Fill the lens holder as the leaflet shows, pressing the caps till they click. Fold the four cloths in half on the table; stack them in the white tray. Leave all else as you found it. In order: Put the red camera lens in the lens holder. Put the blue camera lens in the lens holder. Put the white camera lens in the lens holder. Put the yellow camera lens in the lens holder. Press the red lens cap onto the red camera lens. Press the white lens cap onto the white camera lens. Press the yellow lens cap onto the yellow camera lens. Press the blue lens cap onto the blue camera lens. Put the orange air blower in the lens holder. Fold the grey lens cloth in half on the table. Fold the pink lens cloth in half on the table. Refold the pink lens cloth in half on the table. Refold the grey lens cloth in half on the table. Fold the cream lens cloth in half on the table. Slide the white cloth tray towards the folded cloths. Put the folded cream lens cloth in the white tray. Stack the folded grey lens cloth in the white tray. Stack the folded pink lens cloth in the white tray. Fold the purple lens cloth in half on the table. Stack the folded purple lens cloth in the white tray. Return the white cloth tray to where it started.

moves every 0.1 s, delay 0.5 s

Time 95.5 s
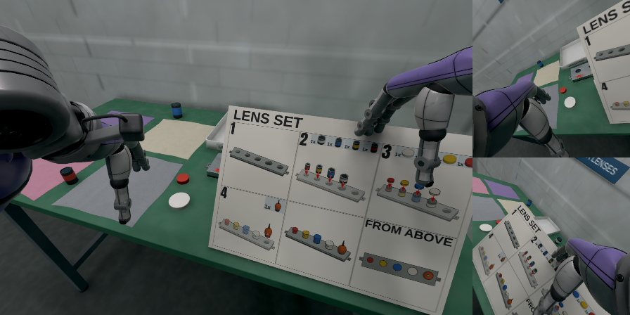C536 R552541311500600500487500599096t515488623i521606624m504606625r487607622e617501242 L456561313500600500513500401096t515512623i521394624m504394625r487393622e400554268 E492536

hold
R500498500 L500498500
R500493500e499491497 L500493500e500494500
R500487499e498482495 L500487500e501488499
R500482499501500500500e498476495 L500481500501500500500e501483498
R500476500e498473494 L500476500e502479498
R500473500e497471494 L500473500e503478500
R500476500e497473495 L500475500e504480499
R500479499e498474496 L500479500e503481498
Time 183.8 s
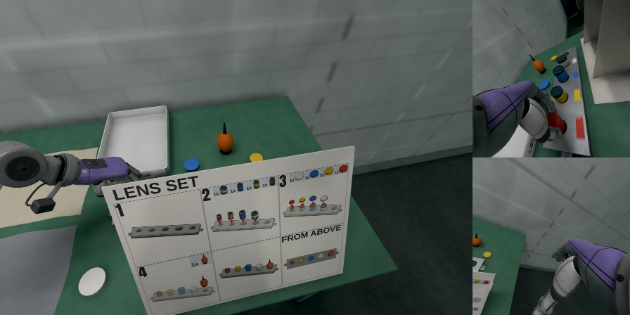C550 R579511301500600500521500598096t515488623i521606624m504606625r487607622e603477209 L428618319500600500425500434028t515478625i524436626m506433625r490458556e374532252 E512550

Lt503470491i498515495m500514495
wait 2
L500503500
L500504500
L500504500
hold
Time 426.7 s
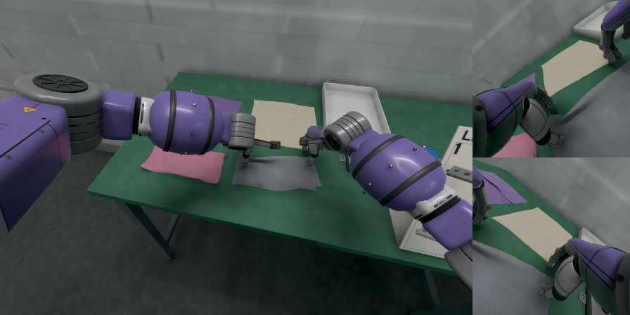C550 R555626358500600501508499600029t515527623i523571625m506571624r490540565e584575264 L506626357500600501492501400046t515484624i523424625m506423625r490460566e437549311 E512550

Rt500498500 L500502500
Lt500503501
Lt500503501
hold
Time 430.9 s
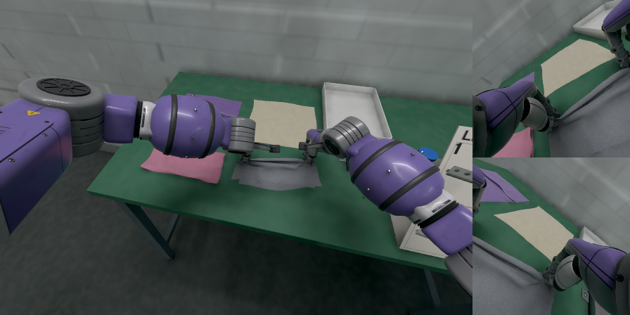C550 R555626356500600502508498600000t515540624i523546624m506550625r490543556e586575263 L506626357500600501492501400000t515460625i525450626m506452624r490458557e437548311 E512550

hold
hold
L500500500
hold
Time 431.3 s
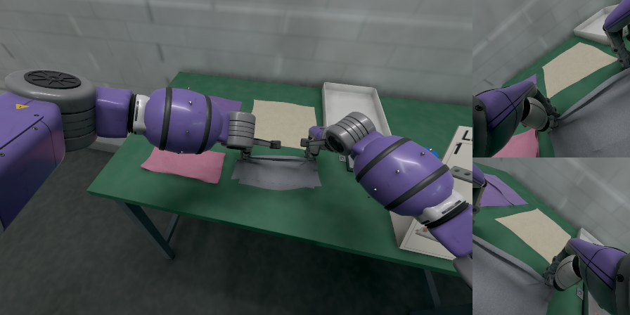C550 R554621354500600502509498600000t515540624i523546624m506550625r490543556e587574262 L505621356500600502491502400000t516460625i525449626m506452624r490457555e435546311 E512550

hold
R499494495500501500500 L499494496500501500500
R498488489500502500500 L498487493500502500500
R497484486500503500500e508496495 L497483492500502500500
R496484486e508495497 L496483492500502500500
R496483487500502500500 L496483492500503500500
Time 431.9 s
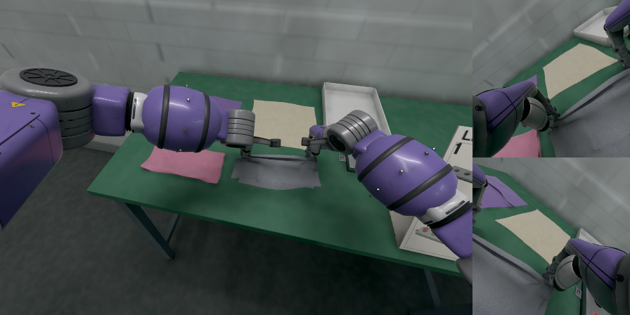C550 R555621354500600502509498600000t515540624i523546624m506550625r490543556e588574262 L505621356500600501490501400000t516460625i525449626m506452624r490457555e434546311 E512550

R497484487499502500500 L496484492499503501500
R497484487499503500500 L497483492499502501500e493487500
R497484487 L497485492500502500500e492488499
R496485484500502500500 L496486490500502500500
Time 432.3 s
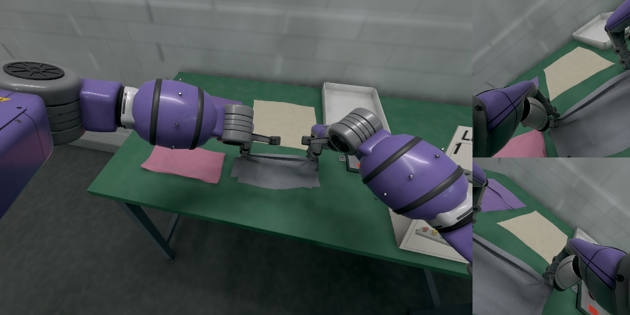C550 R553615349500600502513498599000t515540624i523546624m506550625r490543556e591573260 L504615353500600502488502401000t516460625i525449626m506452624r490457555e431543311 E512550

R495485482500502500500 L496486487500502500500
R495486481 L496486486500502500500
R496485481499502500500 L496485486500502500500
R496486481 L496486487499502500500
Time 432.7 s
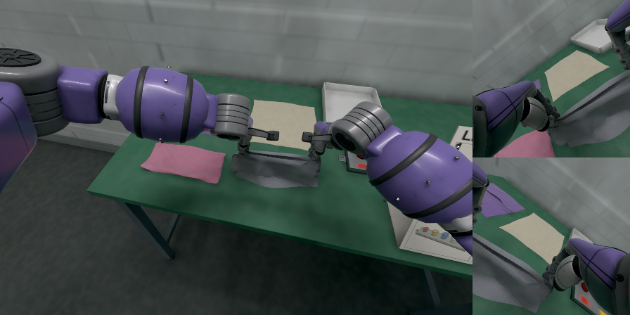C550 R552608343500600501516499599000t515540624i523546624m506550625r490543556e593572258 L503607349500600501484501401000t516460625i525449626m506452624r490457555e427538310 E512550

R495486481500502500500 L496485487499502500500
R496486481 L496485487
R497487483499501500500 L497488487500502500500
R498492489499501500500 L498492492e497493499
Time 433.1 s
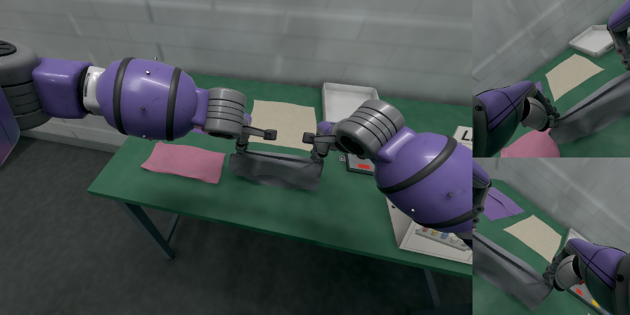C550 R550602335500600502519498598000t515540624i523546624m506550625r490543556e595572256 L501602343500600502481502402000t516460625i525449626m506452624r490457555e423535309 E512550

hold
hold
hold
hold
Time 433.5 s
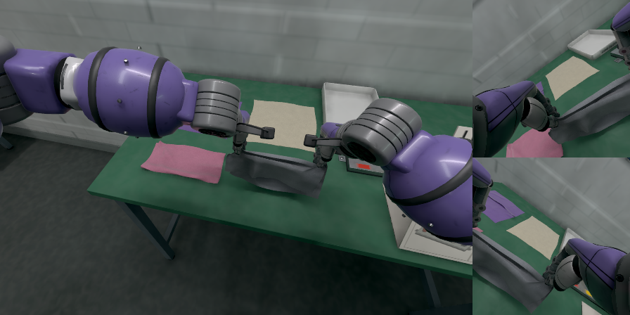C550 R548596327500600502521498598000t515540624i523546624m506550625r490543556e597571255 L500595338500600501479501402000t516460625i525449626m506452624r490457555e420533308 E512550

L500500500 B500501500
B500503500
B499507500
B499512500
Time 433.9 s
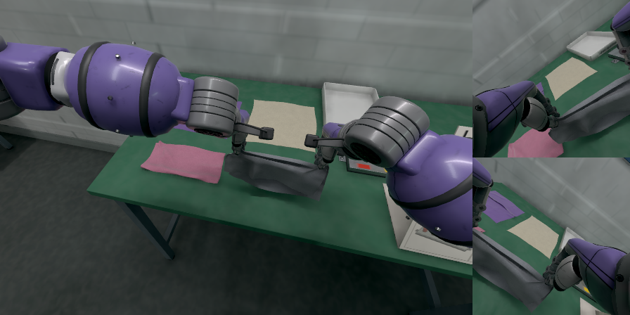C550 R548595326500600501522499598000t515540624i523546624m506550625r490543556e597571254 L499594337500600501478501402000t516460625i525449626m506452624r490457555e419531308 E512550

B499517500
B498521500
B498524499
B498527499
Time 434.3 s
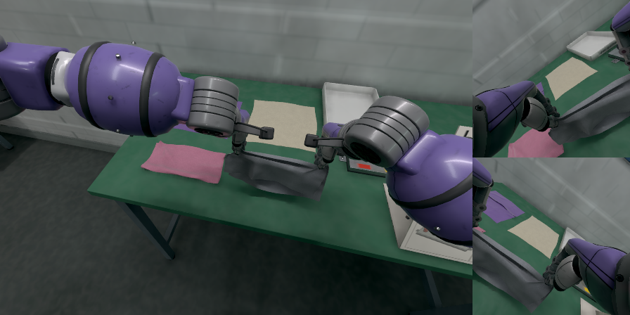C550 R547595326500600501522499598000t515540624i523546624m506550625r490543556e597571255 L499594337500600501478501402000t516460625i525449626m506452624r490457555e419531308 E512550

B498530499
B497532500
B497535500
B497537500
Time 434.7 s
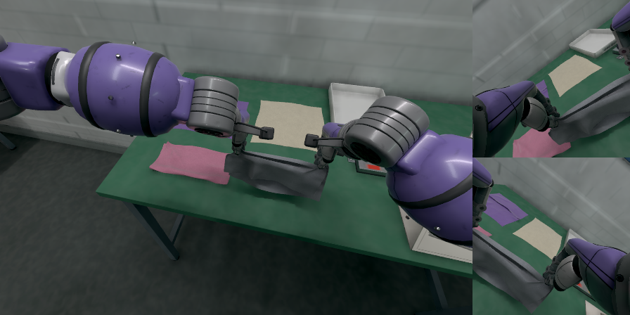C550 R547595326500600501522499598000t515540624i523546624m506550625r490543556e597571254 L499594337500600501478501402000t516460625i525449626m506452624r490457555e419531308 E512550

B497537499
B497537499
B497538499
B497538500
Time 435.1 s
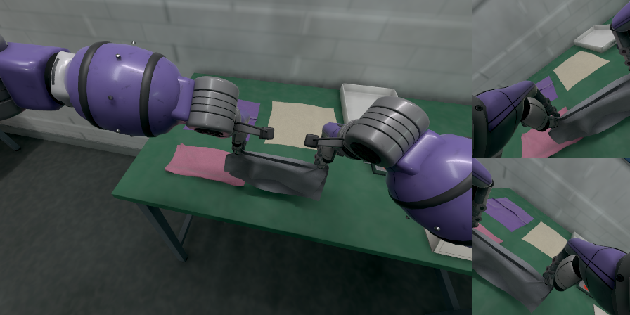C550 R547595326500600501522499598000t515540624i523546624m506550625r490543556e597571255 L499594337500600501478501402000t516460625i525449626m506452624r490457555e419531308 E512550

B497537500
B497535499
B497534499
B498532499
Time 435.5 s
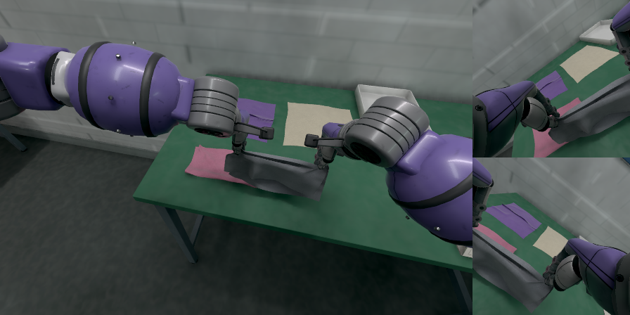C550 R547595326500600501522499598000t515540624i523546624m506550625r490543556e597571255 L499594337500600501478501402000t516460625i525449626m506452624r490457555e419531308 E512550

B498529500
B498525500
B498521500
B499518499
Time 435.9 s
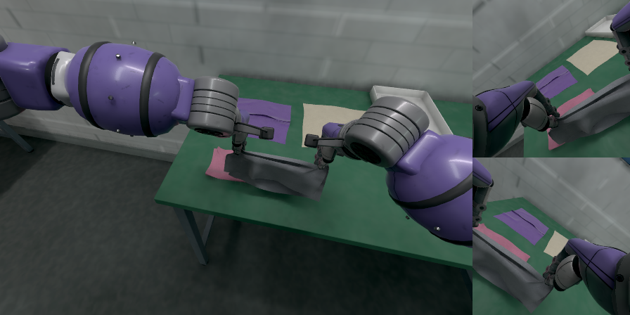C550 R547595326500600501522499598000t515540624i523546624m506550625r490543556e597571255 L499594337500600501478501402000t516460625i525449626m506452624r490457555e419531308 E512550

B499513500
B499509500
B499505500
hold
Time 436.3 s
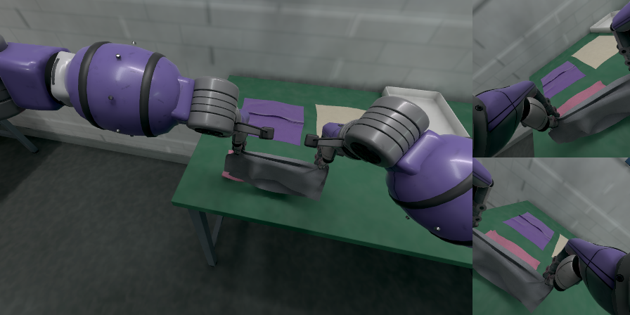C550 R548595326500600501522499598000t515540624i523546624m506550625r490543556e597571255 L499594337500600501478501402000t516460625i525449626m506452624r490457555e419531308 E512550

hold
hold
hold
hold
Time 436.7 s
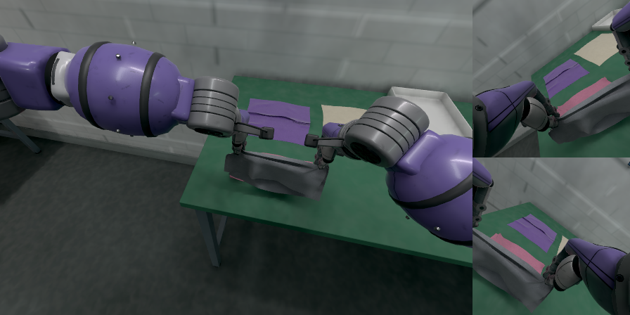C550 R548595326500600501522499598000t515540624i523546624m506550625r490543556e597571254 L500594337500600501478501402000t516460625i525449626m506452624r490457555e420531308 E512550

hold
R500500500 L500500500
hold
hold
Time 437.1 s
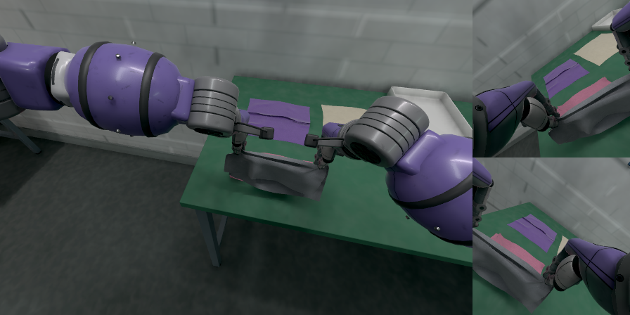C550 R548595326500600501522499598000t515540624i523546624m506550625r490543556e597571255 L499594337500600501478501402000t516460625i525449626m506452624r490457555e419531308 E512550

hold
hold
hold
R501508505 L500508505
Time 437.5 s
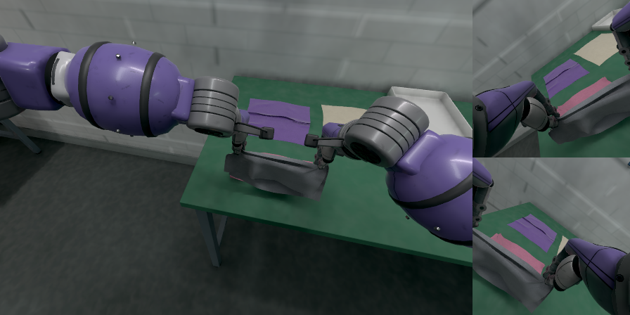C550 R547595326500600501522499598000t515540624i523546624m506550625r490543556e597571255 L499594337500600501478501402000t516460625i525449626m506452624r490457555e419531308 E512550

R501515509 L500516509500499500500
R502519512 L500520511
R502516510 L501518509
R500513500500499500500 L499514499
R497510490 L498510489
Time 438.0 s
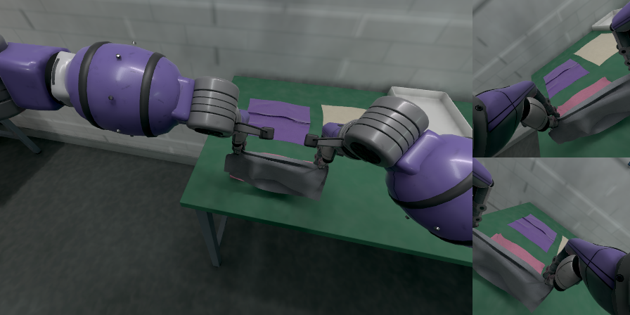C550 R548596327500600501522499598000t515540624i523546624m506550625r490543556e597571255 L500596338500600501478501402000t516460625i525449626m506452624r490457555e420532308 E512550

R497509485 L497508485
R497508484 L497508485e498503499
R497509483 L496509483e498503499
R496509481 L495510482
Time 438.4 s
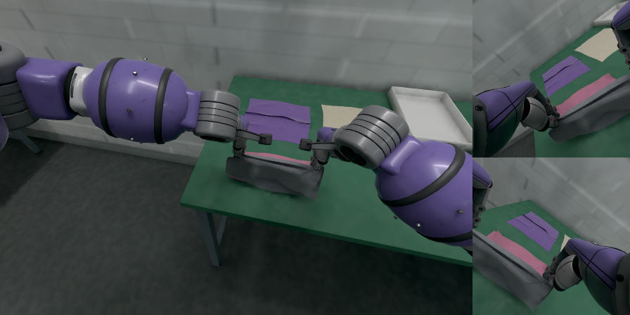C550 R548603330500600501521499598000t515540624i523546624m506550625r490543556e595574254 L500603340500600501479501402000t516460625i525449626m506452624r490457555e421536308 E512550

R496510479 L495510480
R496510480 L495510480
R496512481 L496511481
R496514481e503502487 L496513481
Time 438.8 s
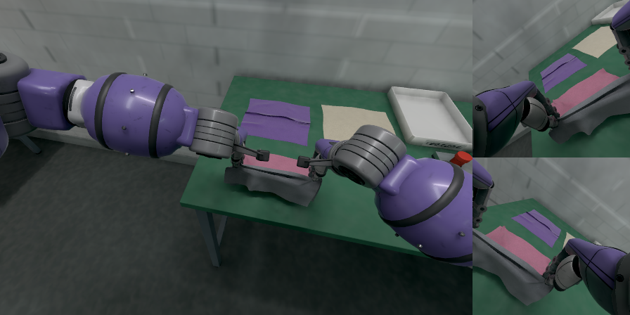C550 R546606323500600501521499598000t515540624i523546624m506550625r490543556e597576249 L498606333500600501479501402000t516460625i525449626m506452624r490457555e420538308 E512550

R497514481 L496513482
R497513482 L496513483
R497514484 L497514485
R497514486 L497515486e502509499
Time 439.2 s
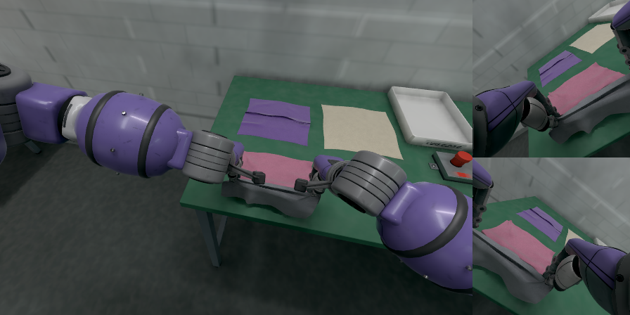C550 R544611314500600501521499598000t515540624i523546624m506550625r490543556e598578243 L496611325500600501479501402000t516460625i525449626m506452624r490457555e418542306 E512550

R498515488 L497516487e502508499
R498516488 L497515488
R499514491 L498514490
R499513494 L498514492
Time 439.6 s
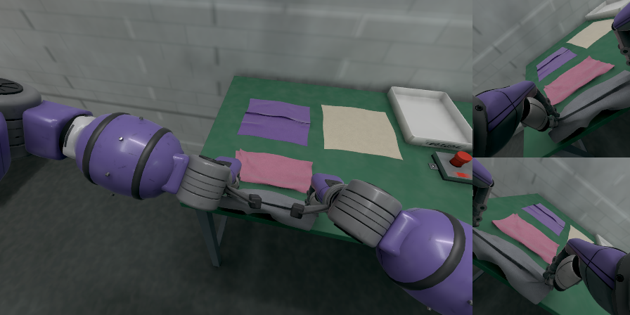C550 R543617307500600501521499598000t515540624i523546624m506550625r490543556e599580238 L495617318500600501479501402000t516460625i525449626m506452624r490457555e418547305 E512550

R499513495 L499513494
R499512494 L499512496
R499507496 L499507497
hold
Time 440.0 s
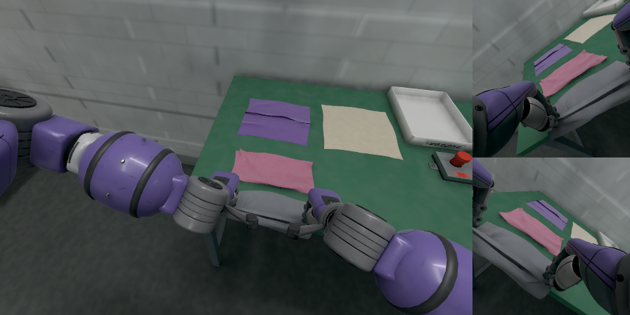C550 R542623302500600501521499598000t515540624i523546624m506550625r490543556e599582233 L494623313500600501479501402000t516460625i525449626m506452624r490457555e419551304 E512550

R500500500 L500500500
hold
hold
hold
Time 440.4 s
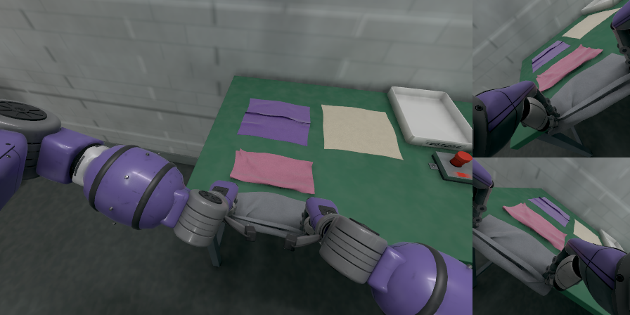C550 R541628300500600501521499598000t515540624i523546624m506550625r490543556e598583231 L493628311500600501479501402000t516460625i525449626m506452624r490457555e419554303 E512550

hold
hold
R501500501
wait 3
R501498500 L500498501
R501489504502500499500 L501489504502500500500
R501479508504500499500e503495508 L501480508504500499500e499489504
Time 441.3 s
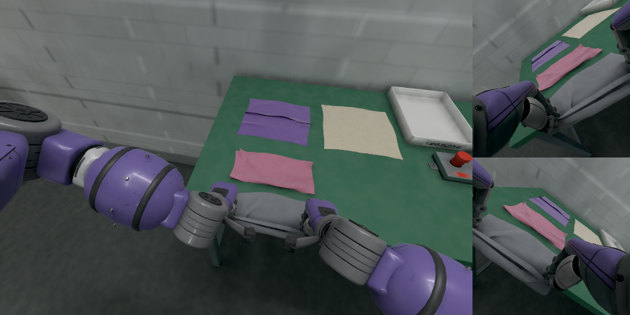C550 R542628300500600501521499598000t515540624i523546624m506550625r490543556e598583231 L493628311500600501479501402000t516460625i525449626m506452624r490457555e419554303 E512550

R502473510505500499500e504493510 L502475510505500499500e499486504
R503473510505500499500 L502475510505500499500e499487503
R504475514506500498500 L502474513506500499500
R505477518506500498500 L502476517506500499500
R505477519507500499500 L503476519507500499500
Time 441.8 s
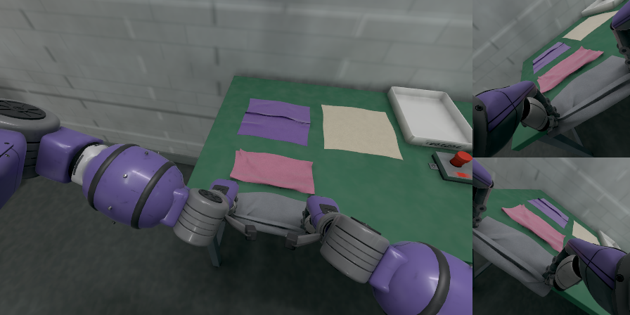C550 R542623302501600504521496598000t515540624i523546624m506550625r490543556e599582232 L494624312501600504479504402000t516460625i525449626m506452624r490457555e419552304 E512550

R505477519507500499500 L504477520507500499500
R505477520507500498500 L504477521507500499500e500487503
R505478521507500498500 L504479522507500499500e500487503
R505484522507500498500 L504485523507500498500e500491502
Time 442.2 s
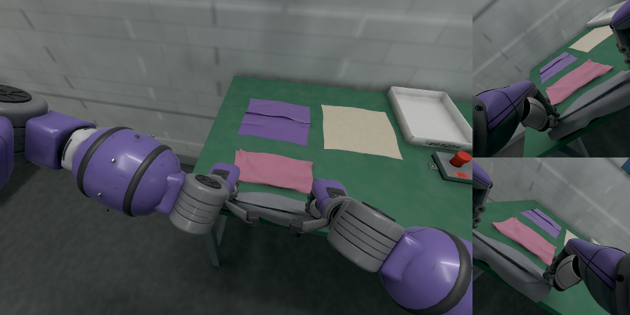C550 R544612308503599513521487597000t515540624i523546624m506550625r490543556e600580236 L495613318503599513480513403000t516460625i525449626m506452624r490457555e418547305 E512550

R505489524506500499500 L505490525506500498500
R505491525506500499500 L505492526506500499500
R506491526507500499500 L505491526507500499500
R506492526507500499500e499496509 L505491525507500499500
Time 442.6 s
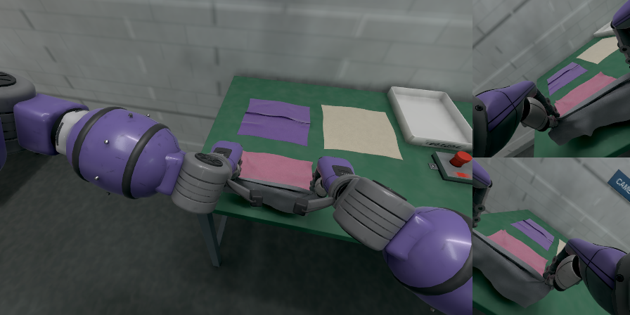C550 R546603317505597523520477595000t515540624i523546624m506550625r490543556e600578241 L497603328504597523480523405000t516460625i525449626m506452624r490457555e418542306 E512550

R505493526506500499500e499495510 L504492526506500499500
R505497526505500499500 L504496526504501499500
R506502526504500499500 L505500526503501499500e505498502
R506505526503500499500 L505504525503500499500e507500503
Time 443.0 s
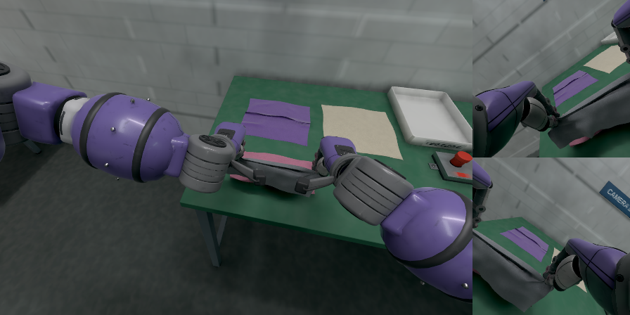C550 R548598328507595531520468593000t515540624i523546624m506550625r490543556e598577244 L499599339506595531481532407000t516460625i525449626m506452624r490457555e419540307 E512550

R505505524 L505504523503500499500e507501503
R503503514501500500500 L502504513
R501500505t506538476 L500501504
Rm498477485
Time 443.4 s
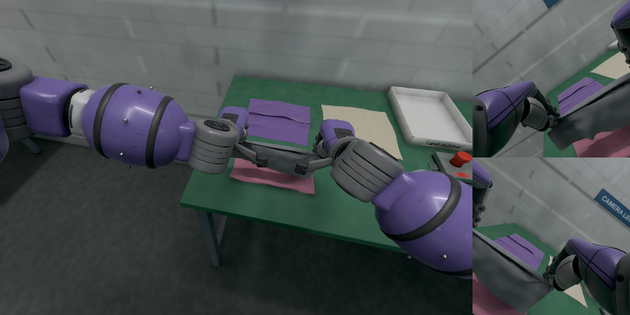C550 R550596340508592538520461590000t515540624i523546624m506550625r490543556e597576249 L501597350508592537481538410000t516460625i525449626m506452624r490457555e420539308 E512550

hold
R500501500t507537476i492481489m497475484
hold
hold
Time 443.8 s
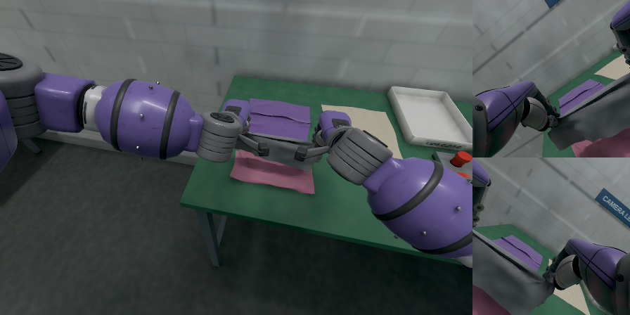C550 R551597346508592539520460589000t515545622i523545624m506552626r490543556e595575252 L503597356508591540481541411000t516460625i525449626m506452624r490457555e422539308 E512550

Rm497474484
Rt506537476
Ri492482490m497473483
hold
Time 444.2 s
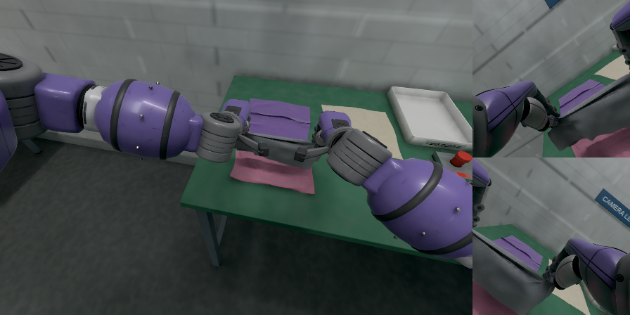C550 R552597346509591539520460589000t515546622i523545624m506553627r490543556e595576251 L503597356508591540481541411000t516460625i525449626m506452624r490457555e422539308 E512550

hold
hold
hold
hold
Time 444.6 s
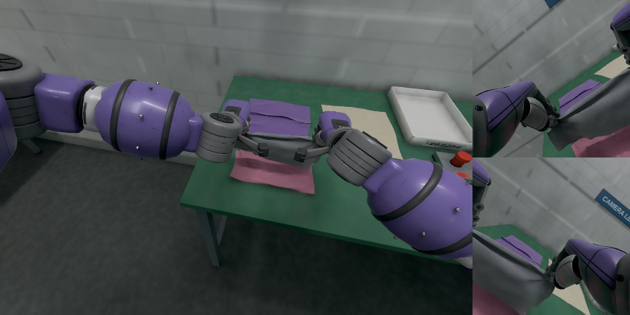C550 R551597346508591540520460589000t514547622i523544624m506554628r490543556e595576251 L503597356509591540481541411000t516460625i525449626m506452624r490457555e422539308 E512550

hold
hold
R500507497 L500507498
R500513495 L499513496
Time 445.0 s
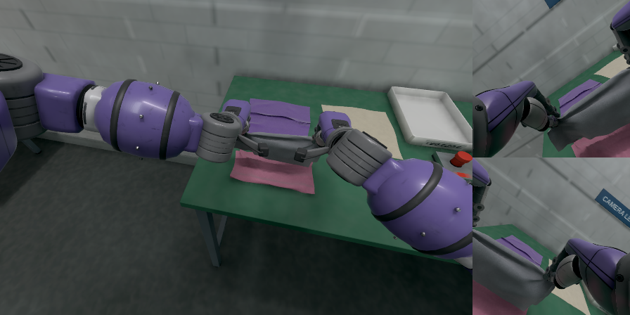C550 R551597346508591539520460589000t514547622i523543623m506554628r490543556e595576251 L503597356509591540481541411000t516460625i525449626m506452624r490457555e422539308 E512550

R499515494 L499516494
R499515493 L499515494
R499515490 L498515490
R498514486 L496513486
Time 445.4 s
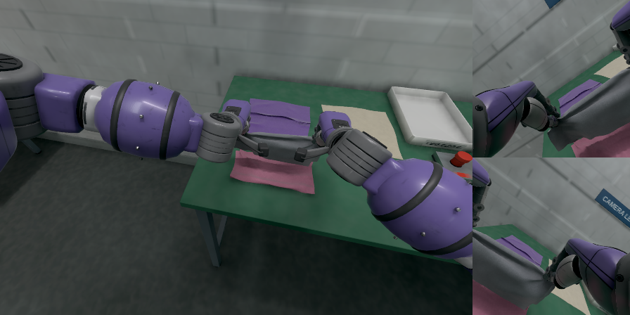C550 R551599346508592539519460589000t514547622i523543623m506554628r490543556e595576251 L503598356509591540481541411000t516460625i525449626m506452624r490457555e422540308 E512550

R497514484 L495513483e498507497
R497513484 L496513483e499506498
R496513483 L497512484
R496511483499500500500 L497510484499500501500
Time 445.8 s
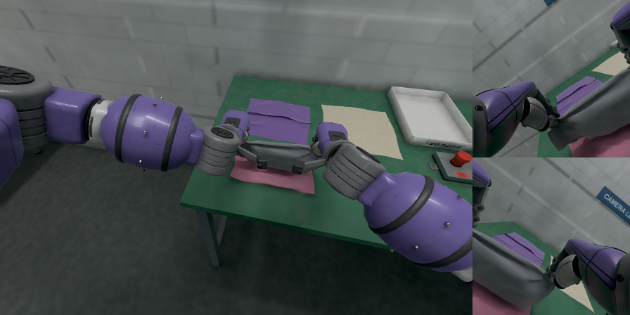C550 R551605342508592539519460589000t514547622i523543623m506554628r490543556e595579247 L502605353509591540481541411000t516460625i525449626m506452624r490457555e422544308 E512550

R496509483 L497509484498500501500
R497510482498500500500e504500491 L497509484498500500500
R497510483498500500500 L496510484498500500500
R497510483498500500500 L496510483
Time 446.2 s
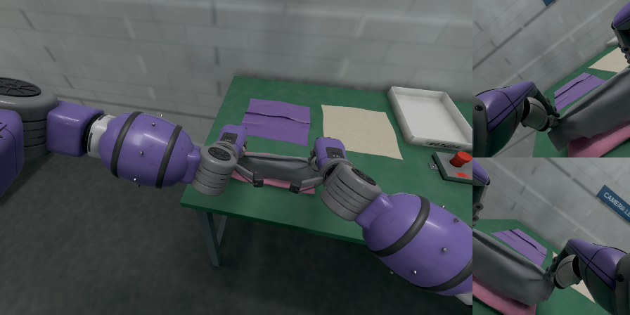C550 R550611335508592539520460589000t514547622i523543623m506554628r490543556e596581242 L500610346509591540481541411000t516460625i525449626m506452624r490457555e421548306 E512550

R496509484498500501500 L497510484498500501500e501505498
R495509484498500501500 L497510484498500501500e501504499
R496510483497500500500 L497510483498500501500e500505498
R496511483497500500500 L496510483497500500500e499507497
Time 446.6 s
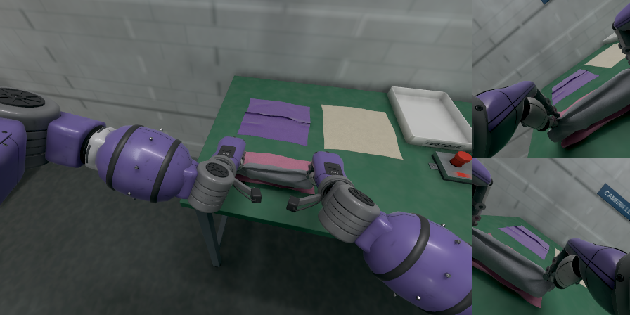C550 R548615328508592538519462590000t514547622i523543623m506554628r490543556e597582237 L499614339508592537481538410000t516460625i525449626m506452624r490457555e420551305 E512550

R497509484498500500500 L497509483497500500500e499506497
R497510483497500501500 L496510482497500501500e500508497
R497508484497500501500 L496509484498500501500e500507497
R497509483497500500500 L496511484497500501500e500507497
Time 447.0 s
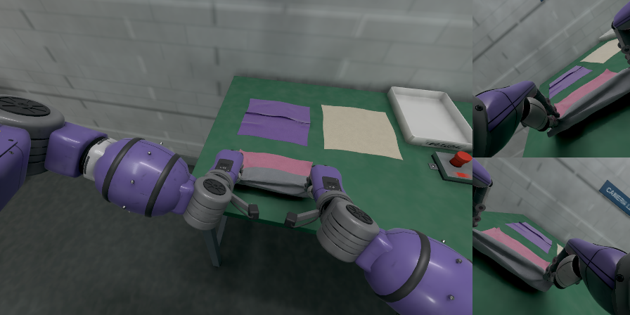C550 R546619321507594534520465592000t514547622i523543623m506554628r490543556e597583233 L497619331507593535481535409000t516460625i525449626m506452624r490457555e420553304 E512550

R497509484497500500500 L497510484497500501500e500506497
R497509484496500501500 L497509483496500501500e500506497
R496508483 L497508482e499506497
R496506483498500501500 L496506483497500500500e499506497
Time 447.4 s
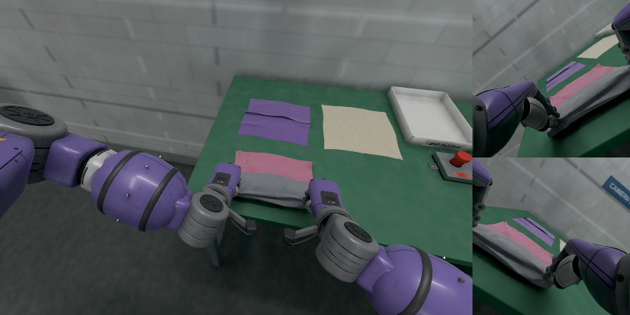C550 R545623313506595531520469593000t514547622i523543623m506554628r490543556e597584229 L496623324506595531480532407000t516460625i525449626m506452624r490457555e420556303 E512550

R497503489498500500500 L498502489
L499501496
R500500500 L500500500
hold
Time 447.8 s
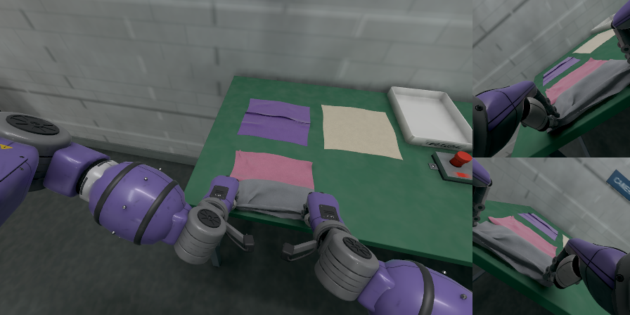C550 R543627305506596526520473594000t514547622i523543623m506554628r490543556e598585226 L494627315505596526480527406000t516460625i525449626m506452624r490457555e420559301 E512550

hold
hold
hold
Rt506529483i496490494m498479486r500500501 Lt505462479i493519491m499513491r500500502
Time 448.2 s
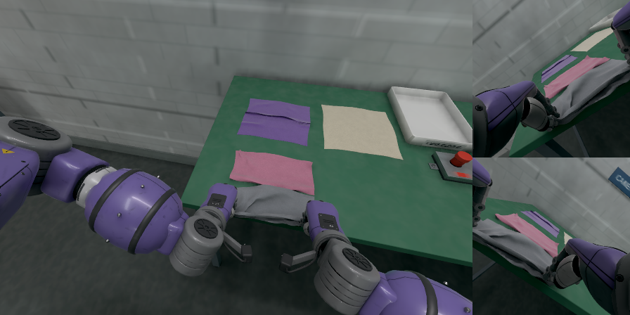C550 R542628303506597525520474594000t514547622i523543623m506554628r490543556e598585224 L494628313505597525480526405000t516460625i525449626m506452624r490457555e420560301 E512550

Rt503505496i500505500m500498494r500499505 Lt501488493i498500498m500495498r500501505
Rt501478502i503525503m500516497r500497507 Lt500514499i499483501m501480501r500502508
Rt501469504i501527502m500519498r500498507 Lt499522499i499478499m501478501r500500507
Rt502465504i501525502m500519499r500499505 Lt499527501i498478499m501475502r500501505
Rt500484501i499512500m500509500r500500503 Lt499514501i499488499m500488501r500501503
Rt500497500m500502500 Li500497500m500496501
Lt500499500m500502500
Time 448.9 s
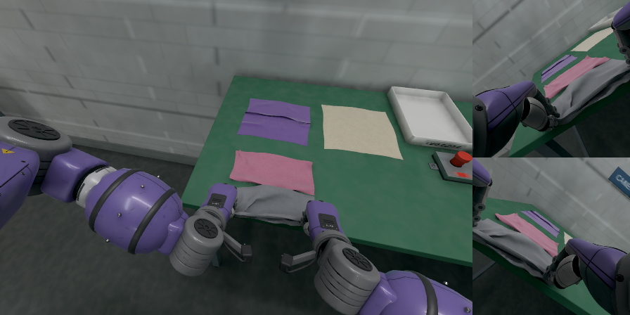C550 R542628303506597525520474594000t514549621i523547624m506557627r490542559e598585224 L494628313505597525480526405000t516458624i525447626m506449623r490458559e419560301 E512550

Rt500502500
Rm500499500 Lt500499500
hold
hold
